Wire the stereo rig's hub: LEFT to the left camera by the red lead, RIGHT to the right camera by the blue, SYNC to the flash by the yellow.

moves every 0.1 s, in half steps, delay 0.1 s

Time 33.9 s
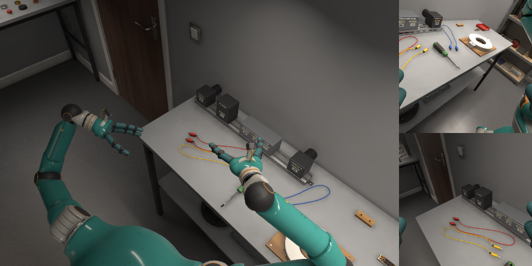C549 R531691407487531594599506512126t500425646i512574647m488574647e592716322 L442724439590536474486467407126t500575645i512426647m488426647e355763425

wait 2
L504500499500500503500
L509500499498498504500
L515498497496498508500
L519500496495498511500
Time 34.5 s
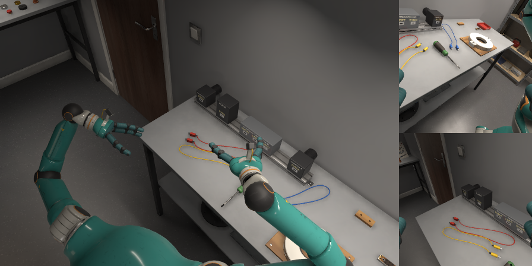C549 R531691407487531594599506512126t500425646i512574647m488574647e592716322 L444724439589538474488465407126t500575645i512426647m488426647e355761426

L524500495495496514500
L526502496493492517500
L529502496492490520500
L529504499491486521500e494444509
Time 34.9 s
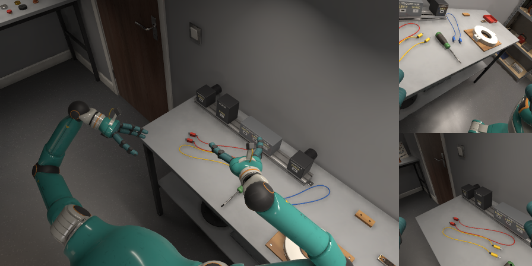C549 R531691407487531594599506512126t500425646i512574647m488574647e592716322 L449725438584548476497460408126t500575645i512426647m488426647e356752429

L527506500490482524500e492436506
L524508502490480524500e492432503
L519510509489476525500e492430499
L512514513489470525500e490428493
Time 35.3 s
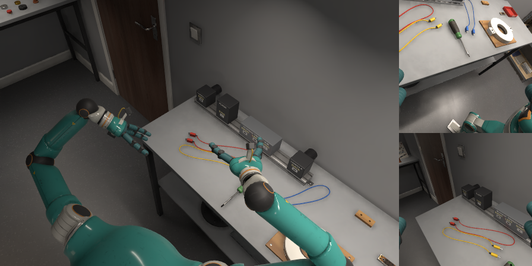C549 R531691407487531594599506512126t500425646i512574647m488574647e592716322 L454727439577562484519454413126t500575645i512426647m488426647e354738429

L504514519490464524500e485430486
L496514525489458523500e480428475
L485510531488454518500e478430469
L473510537489450515500e476436463
